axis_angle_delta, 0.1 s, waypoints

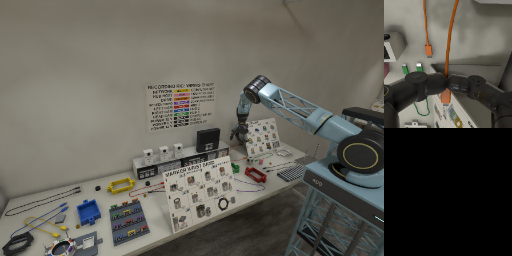R -146 -801 940, -16 0 -99, -3 -100 1, 0, tips 0 -13 158, 30 100 174, 0 8 160, -30 100 174. Base. Camera 896 220 1636, -44 -81 -39, -88 46 5

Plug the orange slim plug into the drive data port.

position: -0.2 0.1 9.3; rotation: 0.69 -0.44 0.58 0.8; thumb: 0.0 0.8 -0.5; index: 0.0 -0.5 0.2; middle: 0.0 -1.3 -0.8; ring: 0.0 -0.5 0.2
base: 0.0 0.0 0.0
